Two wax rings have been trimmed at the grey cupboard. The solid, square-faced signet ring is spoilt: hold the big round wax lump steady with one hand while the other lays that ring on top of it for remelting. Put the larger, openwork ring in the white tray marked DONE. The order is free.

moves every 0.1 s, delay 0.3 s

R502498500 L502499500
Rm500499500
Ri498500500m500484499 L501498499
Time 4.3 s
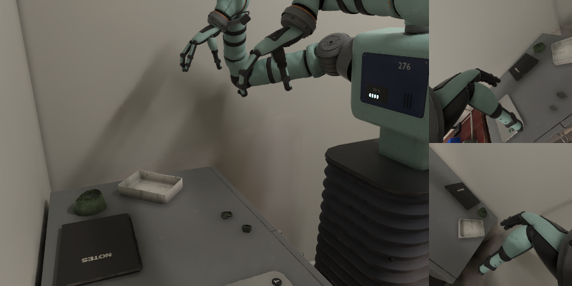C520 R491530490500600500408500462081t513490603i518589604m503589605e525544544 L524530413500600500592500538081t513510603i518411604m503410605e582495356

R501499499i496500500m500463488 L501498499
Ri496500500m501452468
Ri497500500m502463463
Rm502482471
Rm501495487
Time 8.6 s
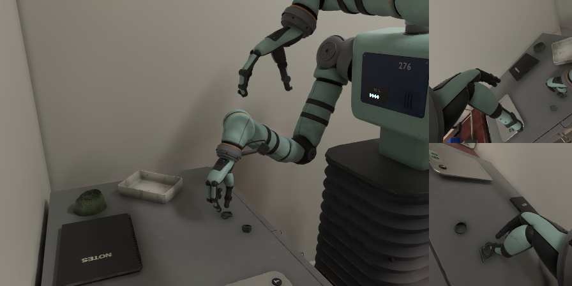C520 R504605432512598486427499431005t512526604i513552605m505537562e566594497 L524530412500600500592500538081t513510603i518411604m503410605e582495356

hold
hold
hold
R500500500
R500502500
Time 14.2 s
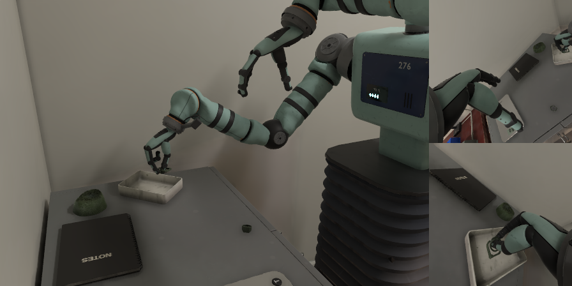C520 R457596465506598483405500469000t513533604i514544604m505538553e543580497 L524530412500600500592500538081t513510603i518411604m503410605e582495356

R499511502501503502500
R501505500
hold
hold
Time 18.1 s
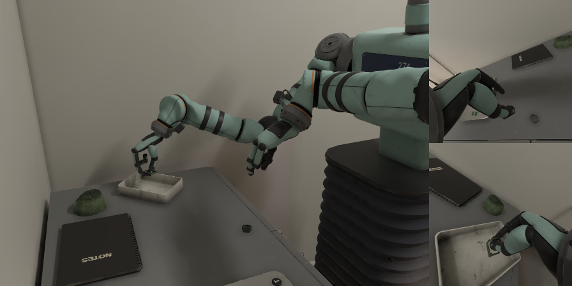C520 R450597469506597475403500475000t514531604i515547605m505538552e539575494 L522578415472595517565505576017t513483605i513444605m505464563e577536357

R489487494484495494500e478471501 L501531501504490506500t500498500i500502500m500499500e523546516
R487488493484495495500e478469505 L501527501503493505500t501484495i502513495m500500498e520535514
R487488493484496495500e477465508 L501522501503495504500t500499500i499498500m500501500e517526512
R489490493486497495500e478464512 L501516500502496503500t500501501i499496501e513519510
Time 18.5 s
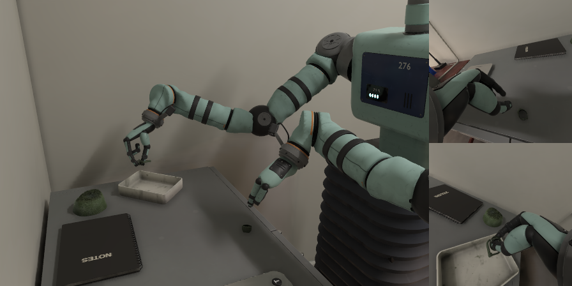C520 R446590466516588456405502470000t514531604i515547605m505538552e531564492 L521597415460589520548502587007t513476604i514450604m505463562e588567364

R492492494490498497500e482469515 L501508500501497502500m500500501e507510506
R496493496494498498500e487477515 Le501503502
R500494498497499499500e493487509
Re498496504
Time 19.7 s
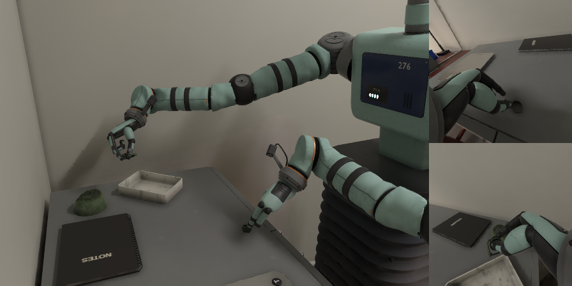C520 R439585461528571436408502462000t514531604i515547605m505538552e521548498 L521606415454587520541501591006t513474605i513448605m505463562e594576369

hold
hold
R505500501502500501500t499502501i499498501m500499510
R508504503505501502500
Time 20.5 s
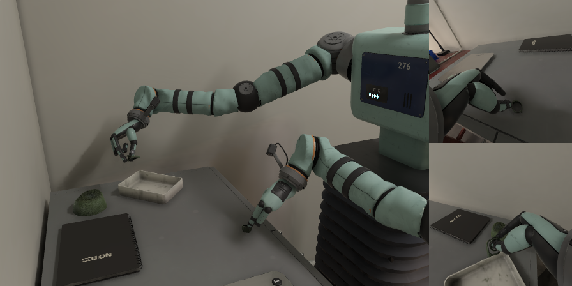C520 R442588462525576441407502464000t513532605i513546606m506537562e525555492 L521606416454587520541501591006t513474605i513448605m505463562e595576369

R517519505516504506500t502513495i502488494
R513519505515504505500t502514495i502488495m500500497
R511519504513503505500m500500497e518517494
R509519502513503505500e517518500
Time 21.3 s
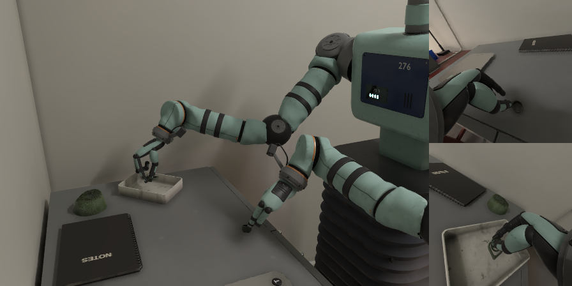C520 R452606467504597476403498476000t512534604i517543605m506537557e545575482 L521606415454587520541501591006t513474605i513448605m505463562e595576369

R502503500e502503502
hold
Rt506511496i499487494m500501498
hold
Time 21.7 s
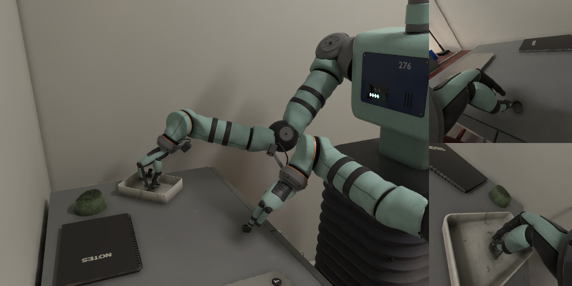C520 R454611468499599486402496478000t511535604i517544605m506537554e549578483 L521606415454587520541501591006t513474605i513448605m505463562e595576369

Rt505508497i500489495m500500499
R501499500500500500500t501503499i501496499m500499501
R501498500t499500500i502500500e499501504
Rt499499500i501501500e498502507
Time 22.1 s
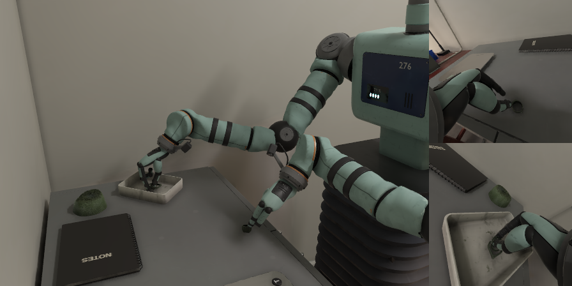C520 R453611468499599486402496478000t512534604i515544605m506538552e548578483 L521606415454587520541501591006t513474605i513448605m505463562e594576369

R500498501t500499500i501501500
R500497500t500498500i501502500e497501506
R500496500t500495500i500506500m500500502e497501508
R500494501t501494500i498506499m500500505e497501507
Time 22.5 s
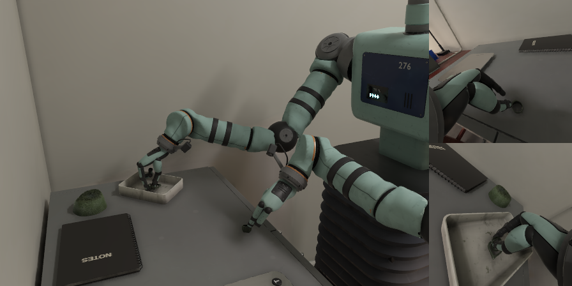C520 R453610468499599486402496478000t512533604i517546606m506537554e548579485 L521606415454587520541501591006t513474605i513448605m505463562e595576369

R501490501t501496500m500500505e497500506 L500499501
R502487502i497502500m500500505e497499504 L497501502e499501504
R501483503m500500504e496497502 L494503503e498502507
R501481503t500499500i498500500m500500503e495497501 L493506504e498503508
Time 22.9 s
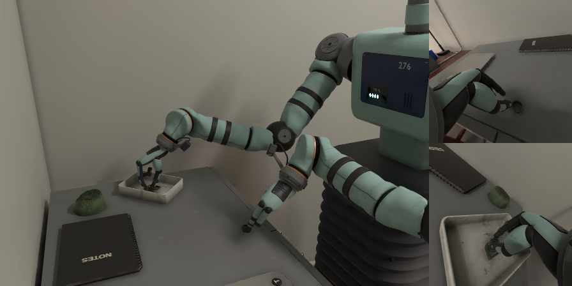C520 R453608468499599486402496478004t512528604i516552605m506537558e547580488 L521606416454587520541501591006t513474605i513448605m505463562e594576369

R501478503 L493507504e498504508
R501480503m500500501e495495497 L496508503e500504506
R502483503 L499508501e502504504
R502490501 Le502502502
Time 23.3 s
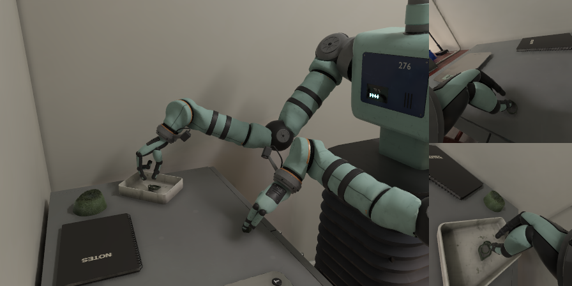C520 R453601469499599486402496478005t512527604i513552605m506537561e546579489 L517609417454587520541501591006t513474605i513448605m505463562e594578372

L501500500
R501498500
hold
hold
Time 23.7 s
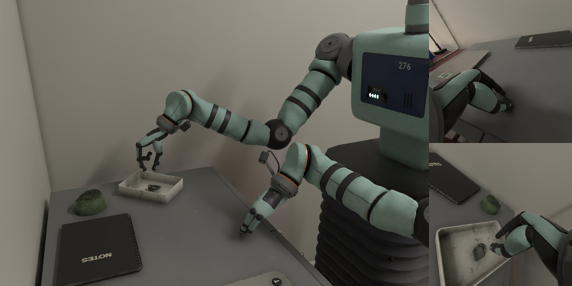C520 R453597470499599486402496478005t512527604i513552605m506537562e545578488 L517611417454587520541501591006t513474605i513448605m505463562e595579374

L501498500
R500498500
hold
R500498501
hold
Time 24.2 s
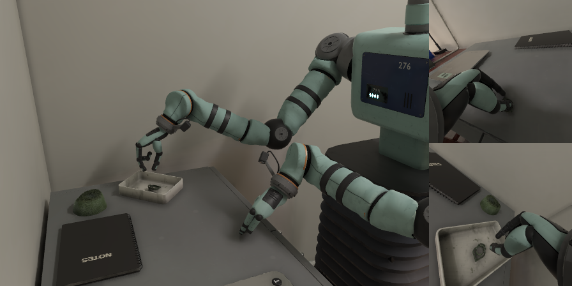C520 R453597470499599486402496478005t512527604i513552605m506537562e545578488 L517611417454587520541501591006t513474605i513448605m505463562e595579374

hold
hold
R499497499498499500500 Lt500493500i501504500
R497495497495498499500
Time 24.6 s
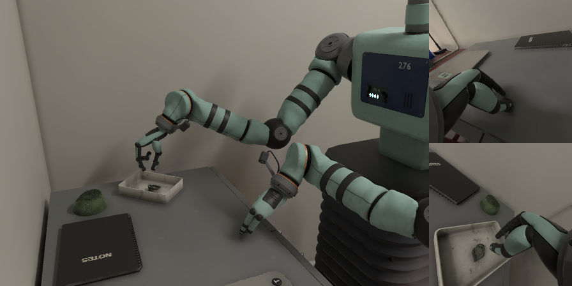C520 R453597470499599486402496478005t512527604i513552605m506537562e545577488 L517611417454587520541501591006t513474605i513448605m505463562e595579374

R493493496491497496500 Li500505500
R489491495487496494500 L501497500t500494499i500505500
R486488494484496493500 L501491500500502500500t500495499i500505500e502503501
R486488493482495493500e476473502 L501483500500503500500t500497499i501502499e505506503
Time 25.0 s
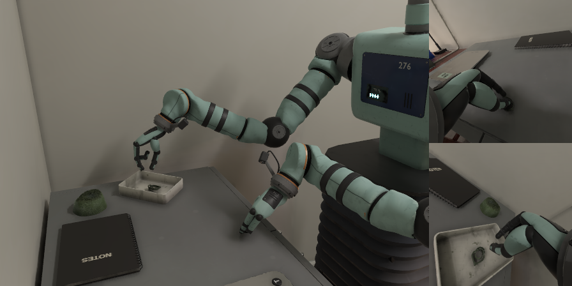C520 R451595468503598479403497476005t512527604i513552605m506537562e541575489 L517611417454587520541501591000t513468605i514452605m505463562e595579374

R486488493482495493500e475467500 L500475501500505501500t500493497i501507497m500500499e506507506
R486488493483495493500e475463504 L497470501500506501500t501488495i502512494m500500497e504506507
R487489494484495493500e474461513 L489472502500508501500t501486495i502513495e496499505
R488490494485496494500e474459523 L479478504500511501500i502512495m500500497
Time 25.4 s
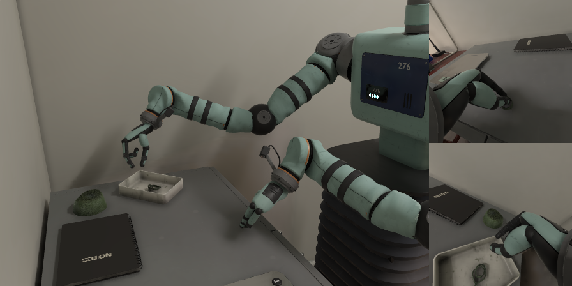C520 R444591465516588455405501469005t512527604i513552605m506537562e531563490 L517605418455586522546501589000t513467605i514453606m505463562e597582375

R490493496489497496500 L465485507501514502500m500500497
R496493496493498497500 L455490510501516502500t501488495
R501494498496499499500 L450492511501517502500m500500497
L449492511501518503500
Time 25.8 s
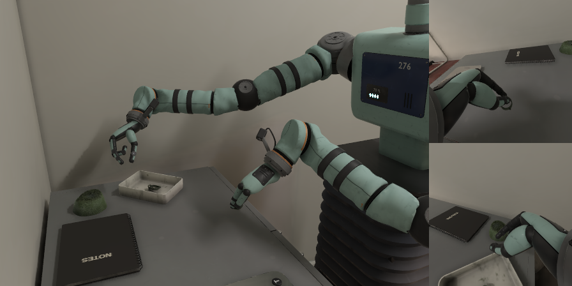C520 R439587461528574438408503462005t512526604i513552605m506537562e520546499 L507595420458586530560501580000t513465604i514454605m505463559e591576375

L449492510501518503500e470465509
R504497500e499498502 L449492510501517503500t502488495m500500498e470465516
R504497500e500502498 L450493511502516503500e470463525
L454493509502515502500
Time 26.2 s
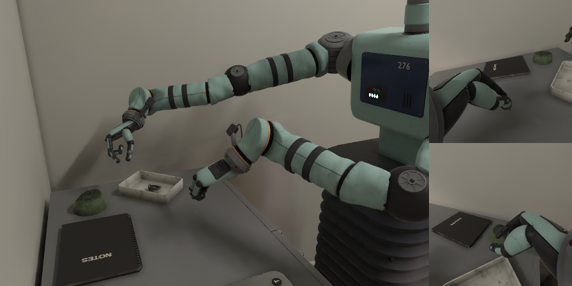C520 R438586461529571436408502461005t512526604i513552605m506537562e518540505 L484593425466585541579502562000t512465604i514454605m505463556e577562377

L466492505501511502500m500500498
L479494503500507503500
L491496500
hold
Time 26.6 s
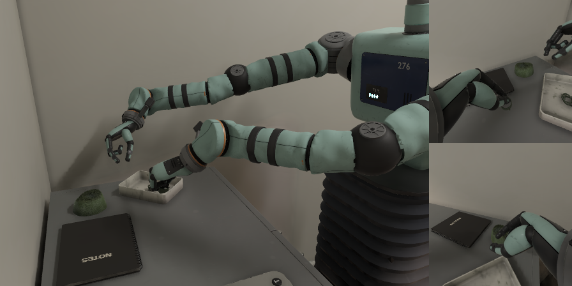C520 R438586461529571436408502461005t512526604i513552605m506537562e518541505 L464591430474583549590502543000t513465604i514454605m505463554e566548390

L503498499
hold
hold
hold
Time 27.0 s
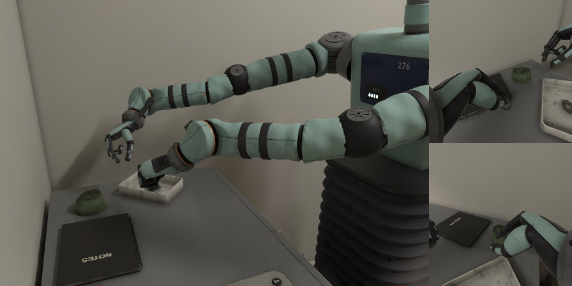C520 R438586461529571436408502461005t512526604i513552605m506537562e518541505 L461591430474583550591504541000t513465604i514454605m505463553e564546394

hold
L504497499
hold
L504498500
hold
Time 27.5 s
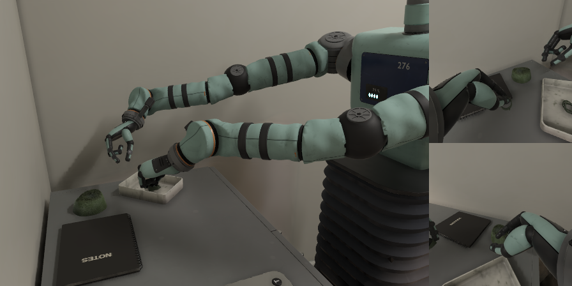C520 R438586461529571436408502461005t512526604i513552605m506537562e518541505 L461590430474583549591504541000t513465604i514454605m505463553e564546393

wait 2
Rt500498501i500503501m500500502
Rt500489502i500513502m499499512
Rt500476502i500524502m498513531
Rt500468499i503529499m497540540
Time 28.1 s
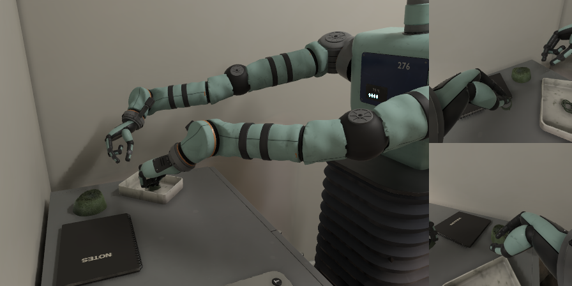C520 R438586461529571436408502461005t512526604i513552605m506537562e518541505 L462591430474583549591504541000t513465604i514454605m505463553e565547393

Rt501472497i503525497m498548531
Ri505515497m500542514
Ri503508498 Lt503489496i502512495m500499499
Rt500497499m501510499
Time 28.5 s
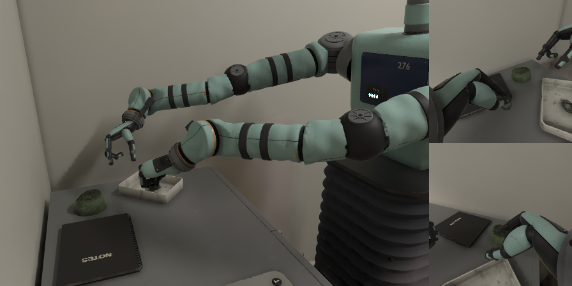C520 R438586461529571436408502461053t512502606i514579607m503556599e518541505 L462591430474583549591504541000t513465604i514454605m505463553e565547393

hold
hold
Re498494507
R505497500e497492510
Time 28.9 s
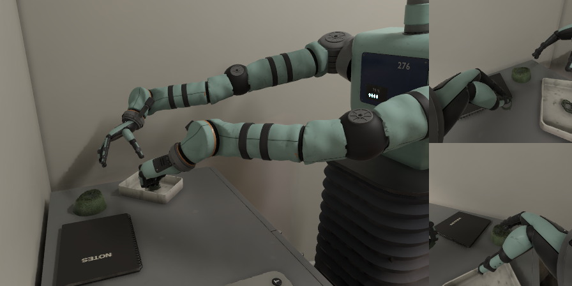C520 R438586461529571436408502461081t513490603i518589604m504588605e518541505 L462591430474583549591504541000t513466604i514454605m505462552e565547393

Re498496506
R505497500500500500500
hold
hold
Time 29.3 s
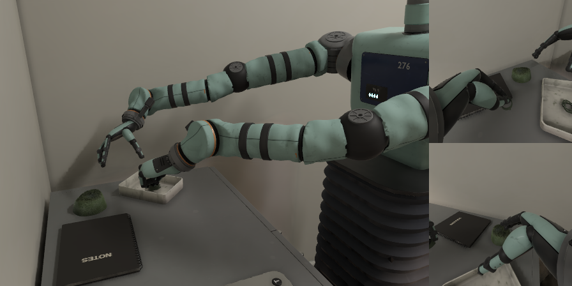C520 R438586461529571436408502461081t513489603i518589604m504589605e517538508 L462590430474583549591504541000t513466604i514454605m505462552e565546393

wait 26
R504497500
Re498498505
Re497495510
Re498497507
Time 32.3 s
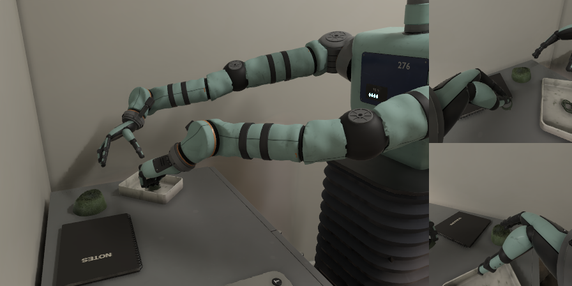C520 R438586461529571436408502461081t513489603i518589604m504589605e517539508 L462591430474583549591504541000t513466604i514454605m505462552e565547393

Re499499502
Re498501499
R504497499e499503498
R504498499500500500500e500504497
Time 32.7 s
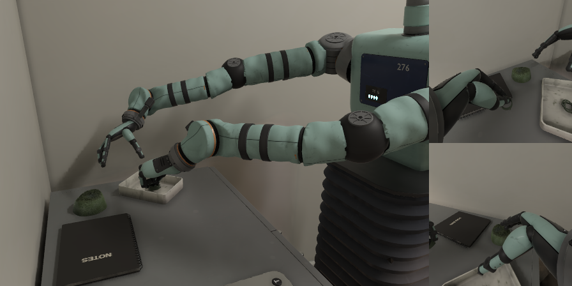C520 R438586461529571436408503461081t513489603i518589604m504589605e516536512 L462591430474583549591504541000t513466604i514454605m505462552e564547392

R504498500e499504496
Re499503496
hold
R504497500
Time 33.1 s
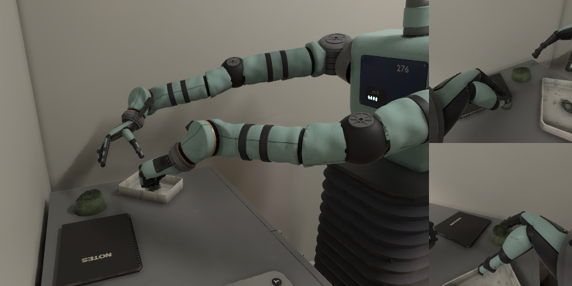C520 R438586461530571436408503460081t513489603i518589604m504589605e515536512 L462590430474583549591504541000t513466604i514454605m505462552e564548391

hold
hold
hold
hold
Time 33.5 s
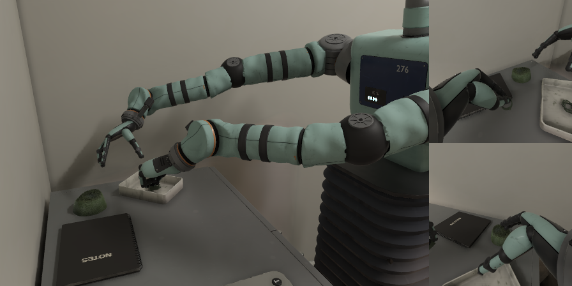C520 R437586461530571436408503461081t513489603i518589604m504589605e515537511 L462590430474583549591505541000t513466604i514454605m505462552e564548391

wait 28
R502493499500500501500
R496483497500500505500e500501492
R489472496499501510500e500498488
R484463499499503512500e501497480
R484463503499505512500e502497473
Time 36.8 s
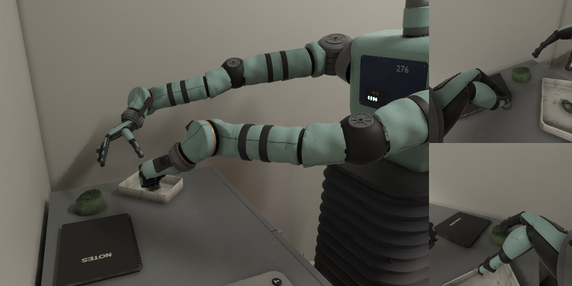C520 R436585460528571436408501460081t513489603i518589604m504589605e515537510 L462591430474583549591504541000t513466604i514454605m505462552e564548391

R490475507500507508500e504496470 Lt502489496i503513494
R500493509501507503500e506494469
R511510507502506497500e507492470
R522524501502504492500e507493472
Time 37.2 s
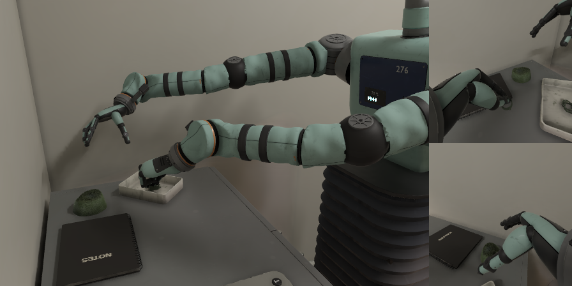C520 R428571461513574434407485466081t513489603i518589604m504589605e516535499 L462591430474583549591504541000t513466604i514454605m505462552e564548391

R528529496503501490500e507495478
R528526493503499491500e505496485
R520516494502499494500e503498492
R510505498501499497500 Lt503488496
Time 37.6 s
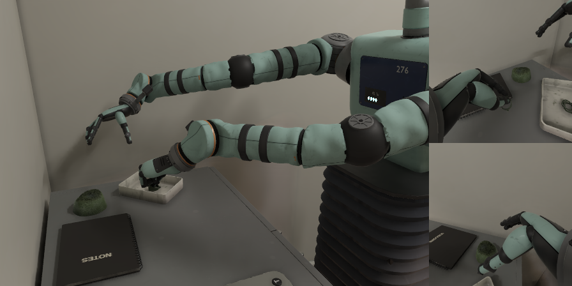C520 R433578463512574434404492473081t513489603i518589604m504590605e520532485 L462591430474583549591504541000t513466604i518456605m505462552e564548391

hold
R502498500
Lt504488495
hold
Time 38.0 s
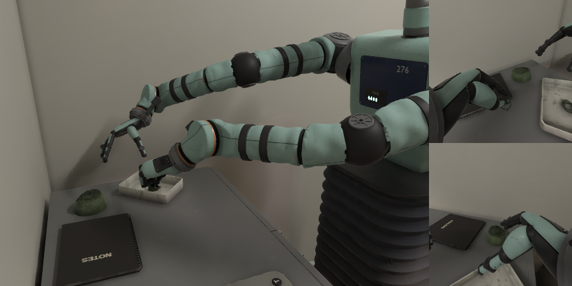C520 R439585461519574435404500472081t513489603i518589604m504590605e521531482 L462591430474583549591504541000t513466604i518456605m505462552e564548391

hold
Lt505488495
R503497499
hold
